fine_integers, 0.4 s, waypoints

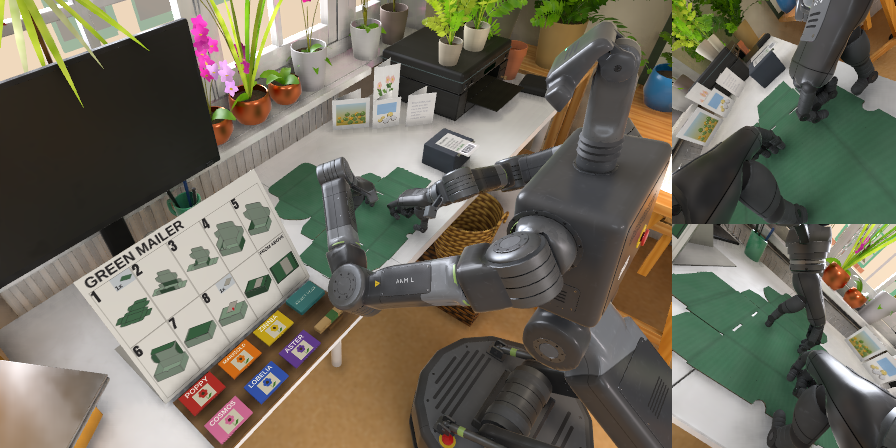R 419 -22 745, 8 1 -100, 99 6 8, 27, tips 16 18 107, 16 76 108, 6 44 74, -10 40 66, -22 40 59. L 545 20 751, 6 -1 -100, -5 100 -1, 84, tips 15 3 124, 21 -96 125, 4 -97 125, -12 -97 122, -28 -97 106. Base. Camera -36 766 1609, 48 -53 -69, -75 -66 -2
41895,-2219,74546,21112,22524,939,2719,1615,1762,10675,1610,7597,10780,619,4364,7405,-1004,3999,6627,-2162,3952,5941,54533,2029,75126,-713,30764,-131,8407,1519,292,12390,2069,-9577,12511,410,-9653,12506,-1229,-9697,12169,-2758,-9712,10608,0,0,0

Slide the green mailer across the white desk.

42694,-3848,76297,21158,22574,887,2710,1621,1747,10689,1599,7621,10753,620,4365,7415,-1006,4002,6642,-2137,3954,5894,54361,3348,75874,-1664,30800,35,7682,1559,-212,12462,2072,-9246,12575,408,-9366,12608,-1229,-9497,12169,-2757,-9489,10718,-12,-19,-4
